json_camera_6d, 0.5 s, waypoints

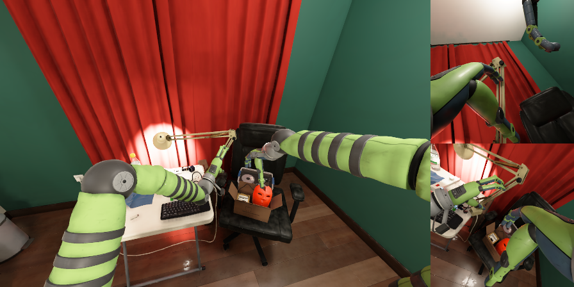R 175 139 639, 0 87 49, -21 -48 85, 118, tips 15 -28 141, 23 110 144, 6 110 144. L 53 94 805, 40 -16 90, -13 97 23, 118, tips 15 28 141, 23 -110 144, 6 -110 144. Camera 779, 0 -87 -50
{"right": {"position": [0.175, 0.139, 0.639], "rotation": [-0.977, 0.105, -0.185, -0.212, -0.483, 0.850], "gripper": 0.118, "thumb": [0.015, -0.028, 0.141], "index": [0.023, 0.110, 0.144], "middle": [0.006, 0.110, 0.144]}, "left": {"position": [0.053, 0.094, 0.805], "rotation": [0.906, 0.209, -0.369, -0.131, 0.965, 0.226], "gripper": 0.118, "thumb": [0.015, 0.028, 0.141], "index": [0.023, -0.110, 0.144], "middle": [0.006, -0.110, 0.144]}}

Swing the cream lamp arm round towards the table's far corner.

{"right": {"position": [0.175, 0.139, 0.639], "rotation": [-0.977, 0.105, -0.184, -0.212, -0.484, 0.849], "gripper": 0.118, "thumb": [0.015, -0.028, 0.141], "index": [0.023, 0.110, 0.144], "middle": [0.006, 0.110, 0.144]}, "left": {"position": [0.069, 0.070, 0.846], "rotation": [0.927, 0.185, -0.325, -0.116, 0.969, 0.220], "gripper": 0.118, "thumb": [0.015, 0.027, 0.141], "index": [0.023, -0.110, 0.144], "middle": [0.006, -0.110, 0.144]}}
